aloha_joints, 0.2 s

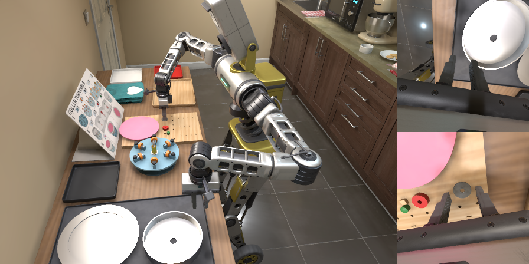R joints 95 71 -116 125 -102 71 -115, 333 -282 46, 0 0 -100, -14 -99 0, 47. L joints 136 92 -130 113 -89 96 -81, 336 431 163, 0 0 -100, 98 -22 0, 26. Torso joints 446. Base. Camera 506 1025 921, -21 -77 -60, -96 26 0
[2.366, 1.603, -2.273, 1.978, -1.550, 1.667, -1.408, 0.24, 1.657, 1.232, -2.033, 2.190, -1.777, 1.246, -2.013, 0.42, 0.446, 0.000, 0.000, 0.000]

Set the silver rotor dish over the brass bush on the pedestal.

[2.294, 1.631, -2.306, 1.946, -1.613, 1.577, -1.390, 0.24, 1.657, 1.232, -2.033, 2.190, -1.776, 1.247, -2.014, 0.44, 0.446, 0.000, 0.000, 0.000]
